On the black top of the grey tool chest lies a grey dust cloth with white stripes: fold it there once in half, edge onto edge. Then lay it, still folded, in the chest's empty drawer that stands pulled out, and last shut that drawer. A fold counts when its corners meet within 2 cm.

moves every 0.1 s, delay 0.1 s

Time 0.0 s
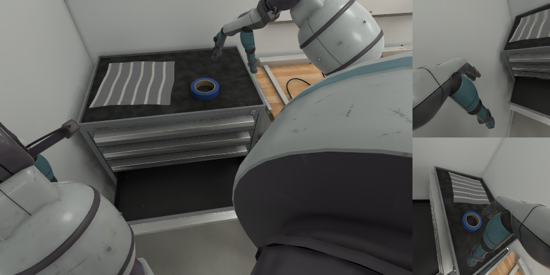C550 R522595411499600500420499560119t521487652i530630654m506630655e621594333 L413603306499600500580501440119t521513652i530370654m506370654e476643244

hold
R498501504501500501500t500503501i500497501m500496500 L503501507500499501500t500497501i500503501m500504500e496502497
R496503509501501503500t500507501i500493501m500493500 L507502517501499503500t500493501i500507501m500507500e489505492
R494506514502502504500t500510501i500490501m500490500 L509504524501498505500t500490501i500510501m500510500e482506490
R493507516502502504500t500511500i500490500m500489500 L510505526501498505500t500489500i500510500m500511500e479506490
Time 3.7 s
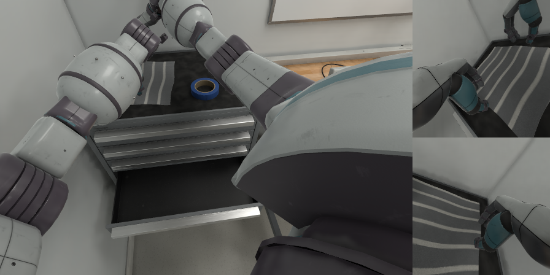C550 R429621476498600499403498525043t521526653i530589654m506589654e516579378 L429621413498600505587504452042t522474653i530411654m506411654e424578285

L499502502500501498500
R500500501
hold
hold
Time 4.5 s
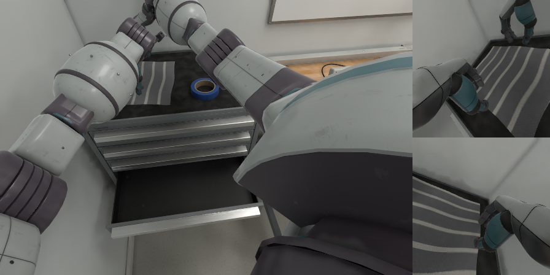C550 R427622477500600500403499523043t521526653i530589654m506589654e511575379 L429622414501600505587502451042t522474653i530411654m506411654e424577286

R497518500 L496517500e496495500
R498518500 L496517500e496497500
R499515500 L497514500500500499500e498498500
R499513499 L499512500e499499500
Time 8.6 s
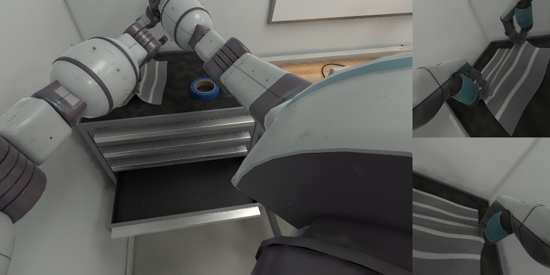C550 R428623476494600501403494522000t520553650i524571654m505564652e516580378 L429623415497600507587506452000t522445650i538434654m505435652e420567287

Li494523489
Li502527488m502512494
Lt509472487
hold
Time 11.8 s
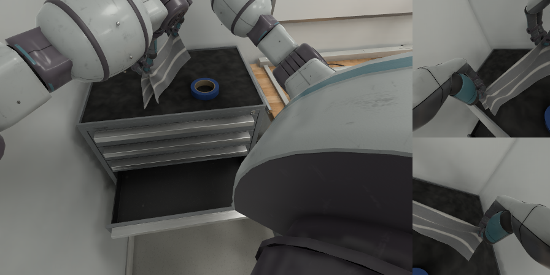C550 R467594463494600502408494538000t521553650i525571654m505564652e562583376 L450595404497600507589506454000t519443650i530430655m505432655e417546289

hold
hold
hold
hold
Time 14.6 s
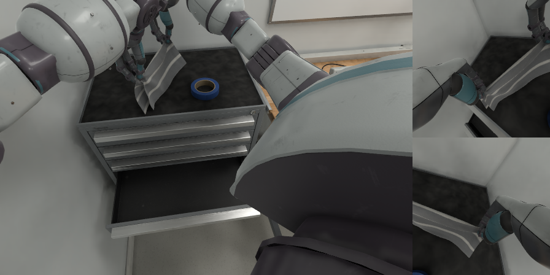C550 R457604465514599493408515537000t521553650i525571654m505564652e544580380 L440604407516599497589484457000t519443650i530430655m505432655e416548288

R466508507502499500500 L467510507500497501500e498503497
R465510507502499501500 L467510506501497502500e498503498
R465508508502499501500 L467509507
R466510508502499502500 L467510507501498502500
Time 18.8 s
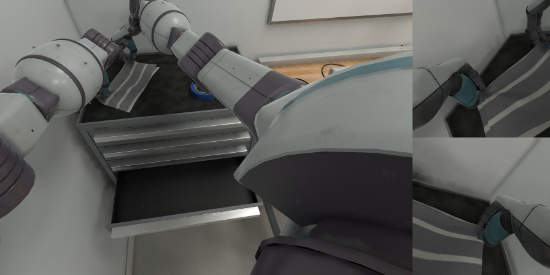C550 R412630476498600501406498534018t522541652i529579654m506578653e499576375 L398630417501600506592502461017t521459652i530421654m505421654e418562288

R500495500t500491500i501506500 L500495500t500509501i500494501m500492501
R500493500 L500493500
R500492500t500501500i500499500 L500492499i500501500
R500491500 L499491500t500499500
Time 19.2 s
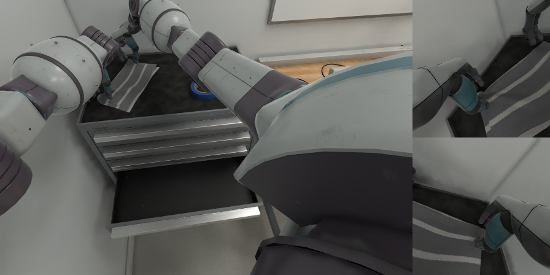C550 R412628476498600501406498534043t521526653i530590654m506589654e500576375 L398628417501600506592502461043t522474654i530410655m505410655e418561287

R500492500 L499492500
R499493500 L501493500
L501496500
R500499500
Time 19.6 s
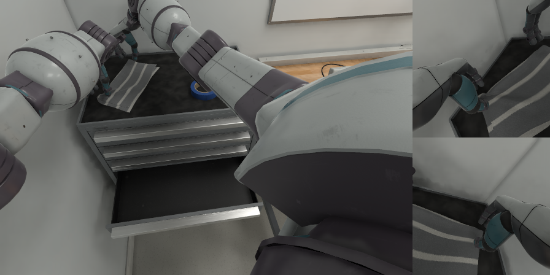C550 R412624476498600501406498534042t521527653i530589654m506589654e500575376 L398625416501600506592502461042t522474654i530411654m505410655e417560287

hold
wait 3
L500500499
R500500499
hold
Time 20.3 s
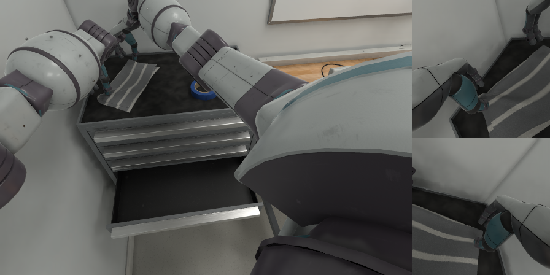C550 R412624476498600501406498534042t521527653i530589654m506589654e500575376 L398625416501600506592502461042t522474654i530411654m505410655e416559287

L500500500
R500499500
hold
R506499500500500501500 L503499499
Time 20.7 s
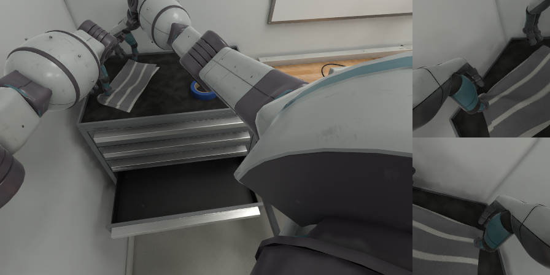C550 R412624475498600501406498534042t521527653i530589654m506589654e501575376 L398625416501600506592502461042t522474654i530411654m505410655e416559287

R517498499501500504500 L509497498
R529499498502500507500 L516497497
R538501496503500510500e560537499 L522498497
R540502496503500511500 L523501497
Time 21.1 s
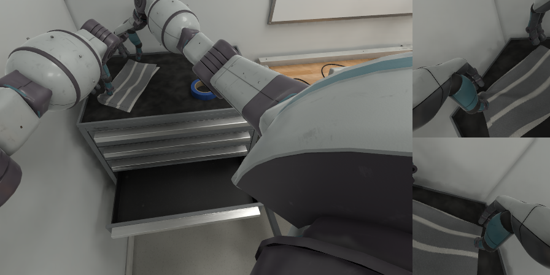C550 R418624475493600503406493534042t521527653i530589654m506589654e511583376 L402624416501600506592502461042t522474654i530411654m505410655e416559287

R538504495503500510500 L521504496
R532506495502500508500 L518506495e501501501
R526506496501500507500 L515507496e501500501
R517504498501500505500 L510505498e501501501
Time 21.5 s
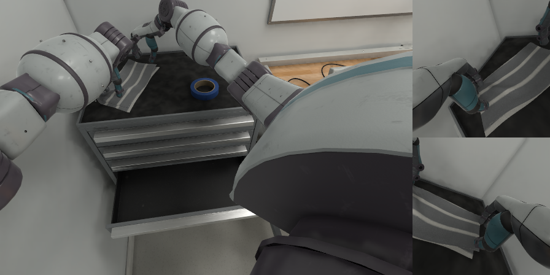C550 R433625473480598508408479534042t521527653i530589654m506589654e534595373 L410625414501600506592502461042t522474654i530411654m505410655e415561286

R508504499
hold
hold
hold
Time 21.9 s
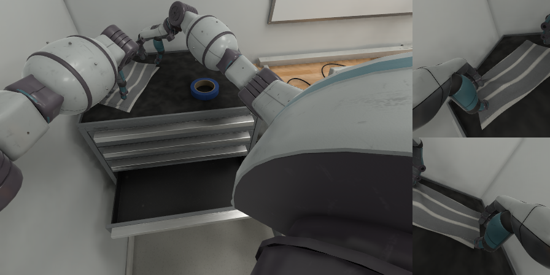C550 R437626472476597509409474533042t521527653i530589654m506589654e540598372 L413626413500600506592502461042t522474654i530411654m505410655e415561286

R500501499
R501501500 L501500501
R500506501 L501505502
R499512501 L502511504
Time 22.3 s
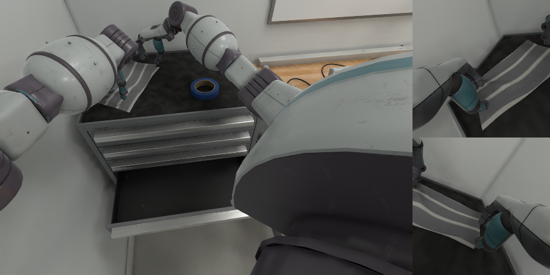C550 R437626472476597509409474533042t521527653i530589654m506589654e540598372 L413626413501600506592502461042t522474654i530411654m505410655e415561286

R498513500 L501513504
R498510500 L501511504
R499506500 L500508502
R500507499 L501506500
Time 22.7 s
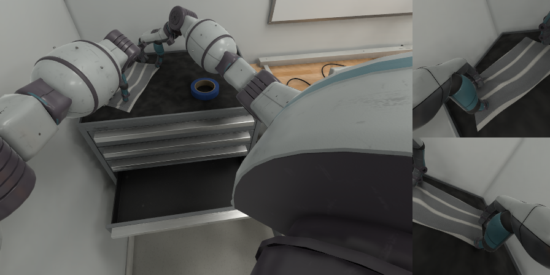C550 R437630472476597509409474534042t522527653i530589654m506589654e539599371 L414631415501600505592501461042t522474654i530411654m505410655e419563287

R499507500 L500504499
L499504498
R498507502t501498501 L499504497t499501500
Rt501498501 L499504495
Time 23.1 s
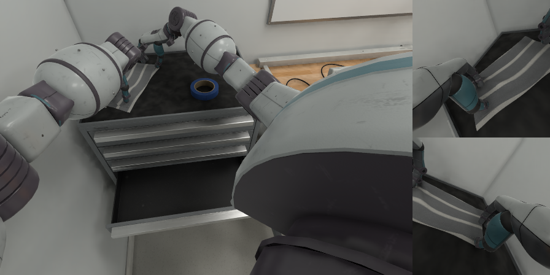C550 R437630473476597509409475534041t521528653i530589654m506589654e538599372 L414632415501600506592502460041t522472653i530411654m506410654e418564288

R498507502t500497501 L499504495
R498507503 L498504495t498502500m501500500
R497507503 L498504495
Rt499496501 L498504495t497503500
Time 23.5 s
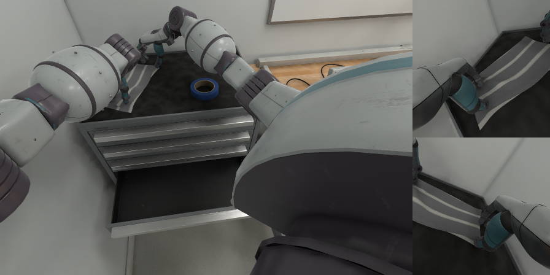C550 R437630474477597509409475534041t523528653i530589654m506589654e537599372 L414632413501600506592502461041t523472653i530411654m506411654e415564286

hold
R498507502t498497500 Lt496503500
Lt496503500m499500500
Rt497497500 Lm499500501
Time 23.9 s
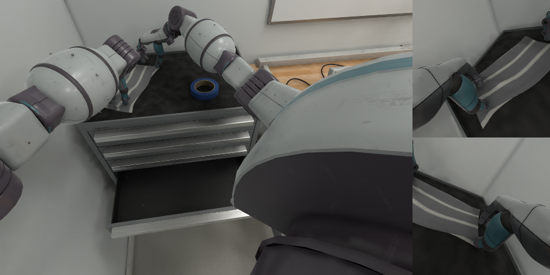C550 R437630474477597509409475534042t523527653i530589654m506589654e537599372 L414632411501600506592501461041t523472653i530411654m507411654e413565285

Lt496503500
Rt496497501
Lm499499501
hold
Lt498502501
R497508503t496497500 L500504501m500498501
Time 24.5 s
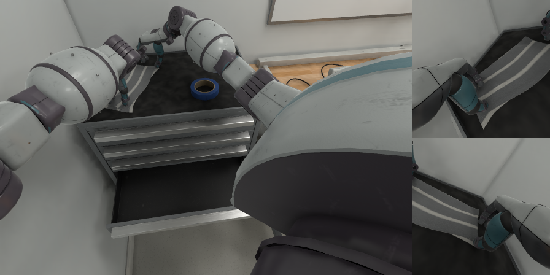C550 R436630474477597509409475534042t523527654i530589654m506589654e537599372 L414632411501600506592502461042t520474653i530411654m505412654e413565285

R495508503t495497500
R494508503 L501504502
R495507503t495500500
R496503503 L501500502t499502500m500498500
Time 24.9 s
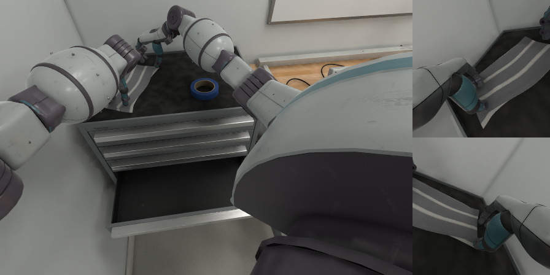C550 R435630474477597509409475534046t522523654i530589654m506589654e536598373 L414631411501600506592502461042t520474654i530411654m506411655e414565285

R497497503t496502499 L499495502
R496488504500499499500t497502499 L496488504t500501500m500499500e499489502
R493481505499500496500t501502499 L494482505t501499500m500501500
R488479506498500493500t503502500 L494479506t502498500
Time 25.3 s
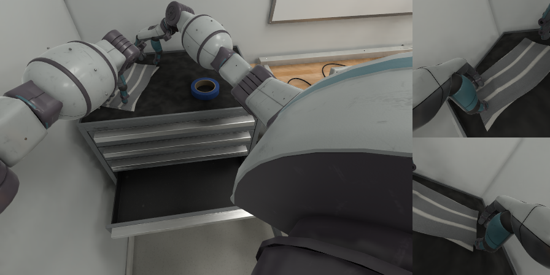C550 R434626474478597508409476534043t518525653i530589654m506589654e535597372 L414628411500600506592502461045t520475654i530411654m505409655e413563284

R485484506497500492500 L493484505
R489490505498500494500 L495491505
Rt501500500 L497499503
hold
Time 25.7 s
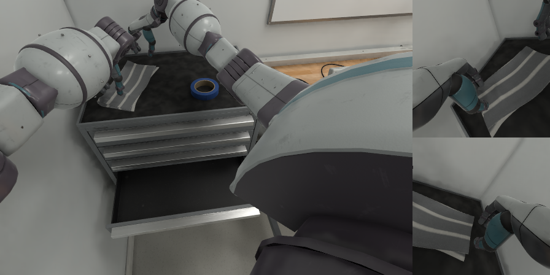C550 R430620477487599505407486534042t521527653i530589654m506589654e525587377 L411622414501600506592501461043t521474654i530411654m506410655e415558287

R501501500 L501500500
hold
hold
R500503499 L500503499
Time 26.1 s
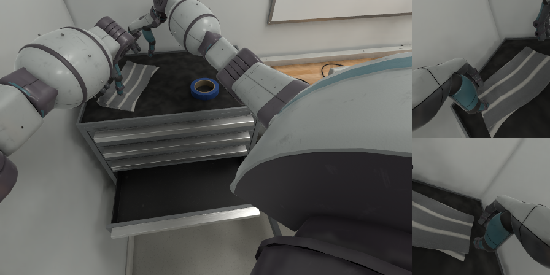C550 R430620477487599505407486534042t521527653i530589654m506589654e524587377 L411622414501600506592502461043t521474654i530411654m506410655e415558287

L500503500
hold
R500501500
hold
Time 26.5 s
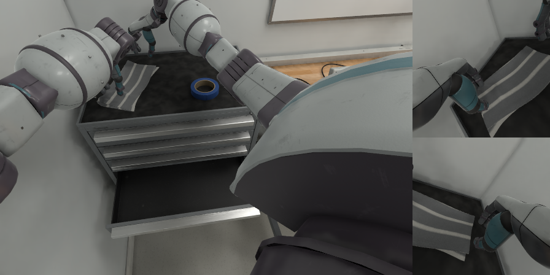C550 R430621477487599505407486534042t521527653i530589654m506589654e524587376 L411622414501600506592502461043t521474654i530411654m506410655e415559286

hold
R488502497499501498500 L493501500
R475502495498501496500 L485501501
R463502492498502494500 L478501502500501500500
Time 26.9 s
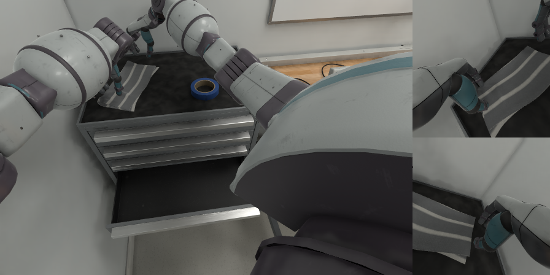C550 R426621476488599504407488535042t521527653i530589654m506589654e522587376 L409622414500600506592502461043t521474654i530411654m506410655e414559286

R460502491498502493500 L475501501
R463506491498502494500 L477505501500501500500
R470509494499501496500 L482509501
R482515497 L489515501
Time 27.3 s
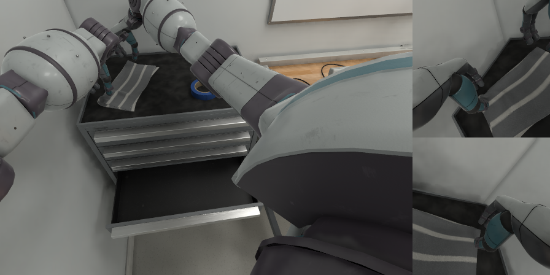C550 R412623473497600501407497538042t521527653i530589654m506589654e507580376 L400623415501600505591501459043t521474654i530411654m506410655e414559286

R491518500500500499500 L494517501
R498518501 L498517501e503506501
R498515500 L499515501e503504501
R500514500 L499514500
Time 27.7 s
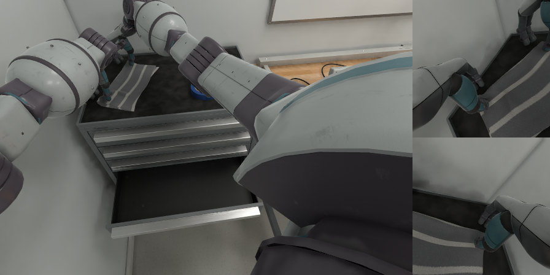C550 R408630472498600500407498538042t521527653i530589654m506589654e500578374 L398630415501600505591501459043t521474654i530411654m506410655e415562286

R500513500 L500513499
R501509500 L500511499
hold
Rt501498501
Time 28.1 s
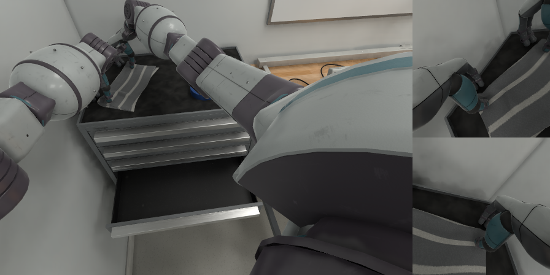C550 R407632473498600501407498538040t520529652i530589654m506589654e498579375 L397632416501600506591501459040t523472653i530411654m506410655e415563287

hold
Rm500499500 Lt499500500m500502500
R499509502i500501500m499500500 L499511502i500499500m500501500
Rt502509499i500494499m500496499 Lt499494499i500503500m500503499
R499510502t503523495i500485497m500492498 Lt500483496i499511498m500506498
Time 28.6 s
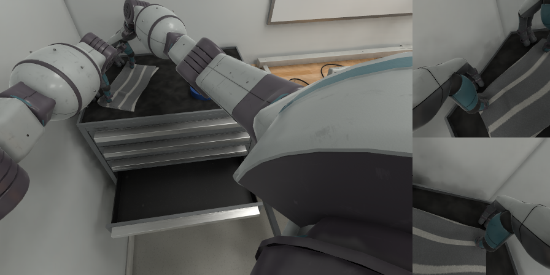C550 R407632473499600501407499538039t520529653i530589654m506589654e497579375 L397632416501600505591501459040t523472653i530411654m505410654e416563287

Rt505535489i499477494m501488497 Lt501478495i499514497m501508498
Rt505532489i499480494m500488497 L497510503t502472491i499517495m501510497
Rt503520492i500486496m500490498 Lt503475491i500517495m500511498
R500506501501500501500t502515494i500488497m500493499 L501507502501500501500t502482493i500513496m500509499
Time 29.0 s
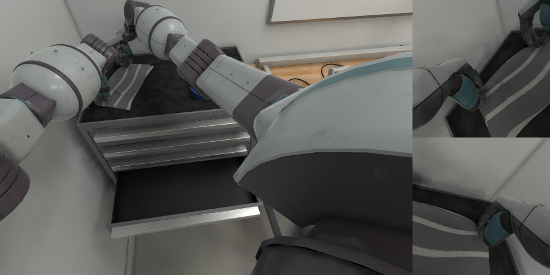C550 R408633473498600501407498538001t523554647i529572650m506577651e498580374 L397633415501600505591501459008t523450648i529425651m506418651e416564287

Rt502516494i500487497m500495500 Lt502485495i500512497m500507500
R500507501t502518493i499485495m500495499 Lt502484494i500514496m500505500
R499508501500500500500t502519492i500484495m500494499 L501507503500500500500t502483493i500517495m500505500
Ri500483494 Lt502481492i500518494m500506499
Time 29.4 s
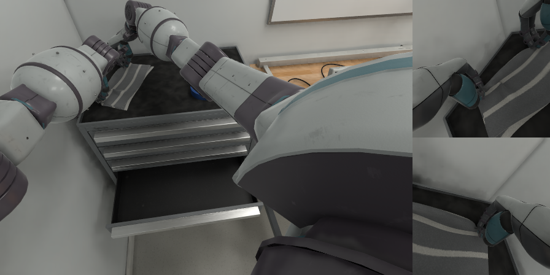C550 R408633473497600502407496538000t523554648i530572652m506571651e500581375 L397633415499600507591504459000t524445647i529426652m506428650e415564286

R500509501500500501500t503520492i500483494m501495499 L501508502499501500500i500519494m500506499
Rt503522490i499481493m501495498 L501508502499501501500t502479491i500520493m500506498
Rm500494498 L501509502
R499509500500500500500t503523489i499480492 L501509502500500500500t502478490i499521492m501506498
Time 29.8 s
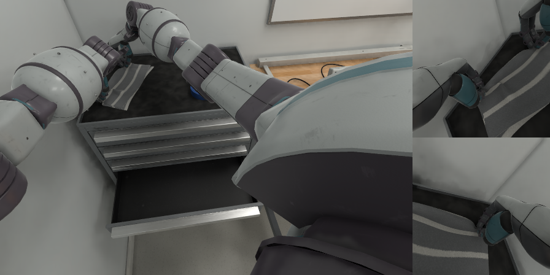C550 R408633473495600502408494538000t523555649i531571652m506568651e501583375 L397633416497600507591505459000t524445648i530427653m506432651e415564286

Rm500493498 L501509503500500500500t502477490
Rt503524489i498480492
R499508501 L500508502i499522491m500506498
R499504501t503525489i498479492 L500503502t502476489i499523491
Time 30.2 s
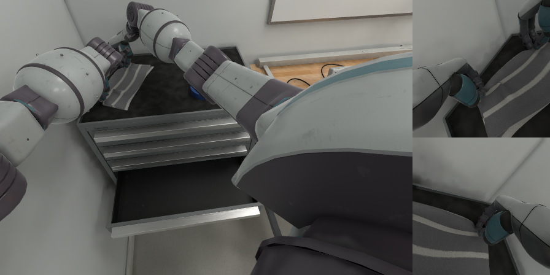C550 R407633473494600503408493538000t523555649i531570653m506566651e502584374 L397632416496600508591507459000t524445649i530427653m506432651e415564286

R500498502t504525488m501493497 L500497502m500507497
R501491502500500500500t504526488i500478491 L501491502t502476488i499524490
R503484500m501492497 L502485500t503475488i500525490m501508497
R506479498t503527487i498478490 L506480498
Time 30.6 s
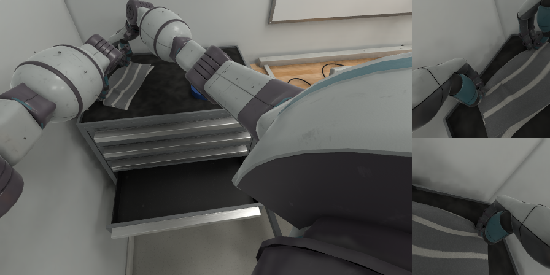C550 R408631471494600502408494538000t523555650i531570654m506566652e504584373 L398631415496600507591506459000t523445649i529426654m506433652e415563285

R508480498i497477490 L508479497
R506489499m500492496 L506488499t501474487i496525490m500507497e499491501
R502500500
Rt504528486 Lt501473487
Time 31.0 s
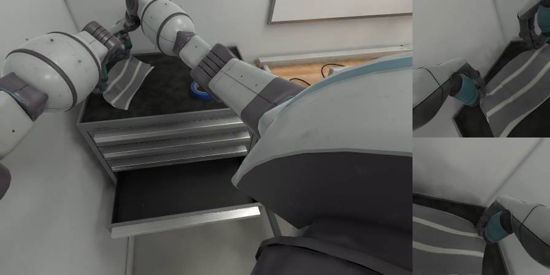C550 R410622472494600503408493538000t522555650i530570654m506566652e507583376 L400622415496600508591507459000t526445650i533428655m506436651e412559285

Li498526489
L500500499m501506497
Ri500476489m501492496 Lt503472486i499527488
R501501499 Lm501507497
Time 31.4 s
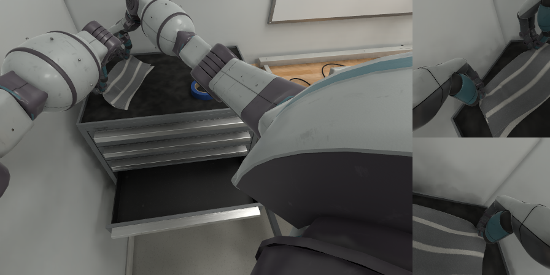C550 R410623471494600503408493538000t522555650i529570654m506565652e507583375 L400623415497600507591506459000t523445650i528427655m505436651e413558285

hold
Li492524489
Li490522490
hold
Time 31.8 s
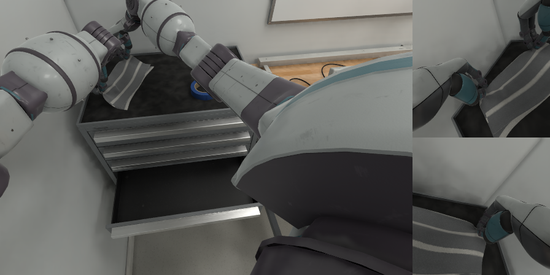C550 R410623471494600503408493538000t522555650i529570654m506565652e507583375 L400623415497600507591506459000t525444650i539431654m506436652e412559285

Li492523490
Li496526489
Li498527488
Lt503472486m501507497
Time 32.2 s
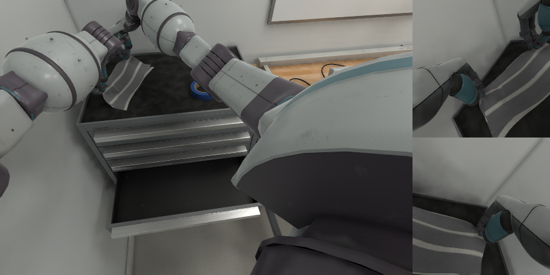C550 R410623472494600503408493538000t522555650i529570654m506565652e507583375 L400623415497600507591506459000t523444650i525426655m505436652e412559285

Li502529487
Li492526488
hold
Li497529487
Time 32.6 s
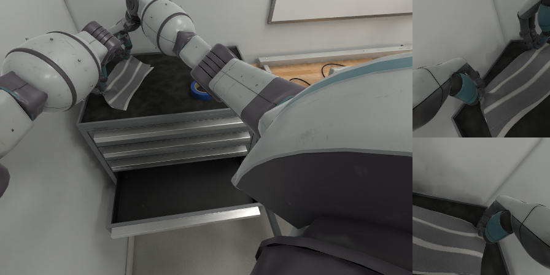C550 R410623471494600503408493538000t522555650i529570654m506565652e507583375 L400623415497600507591506459000t524442650i532427656m505438651e412559285

R500501500 Li493527488m501507497
hold
Li497529487
hold
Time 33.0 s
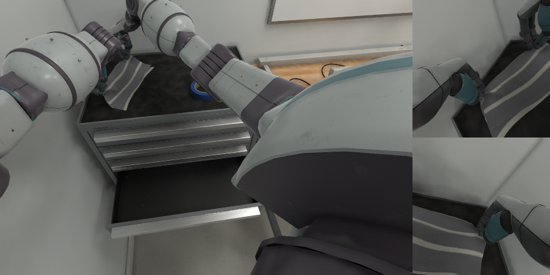C550 R410623471494600503408493538000t522555650i529570654m506565652e507583375 L400623415497600507591506459000t524442650i531426656m505438652e412559285

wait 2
L500501500
R502497500 L502498500
R506492500 L505492500
R511486500 L510486500
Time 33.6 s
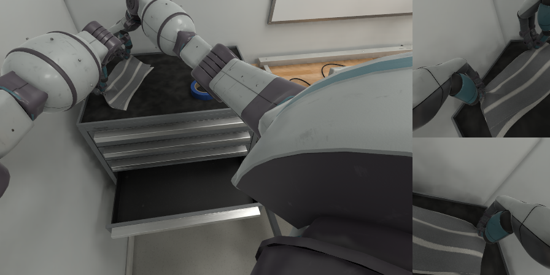C550 R411622471494600503408494538000t522555650i529570654m506565652e508583375 L401622415497600507591506459000t524443650i530426656m505438652e413559285

R515482499 L513482500
R519478499e520496506 L517479499
R523475499499500499500e524495507 L521475499
R530472499 L526472498499500499500
